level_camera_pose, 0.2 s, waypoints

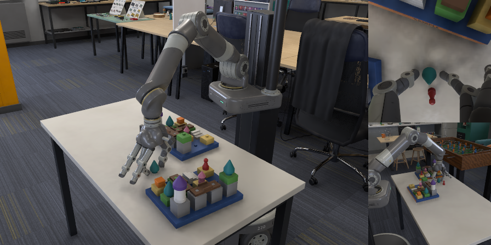R -111 658 1039, 0 100 0, -67 0 -74, 49, tips 0 -37 176, 30 125 157, 0 35 178, -30 125 157. Base. Camera 684, 0 42 91, 100 0 0
R472665510500600500433500426049t500500500i500500500m500500500r500500500 B500500500

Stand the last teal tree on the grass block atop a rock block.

R472665510500600500433500426040t500504500m500496500
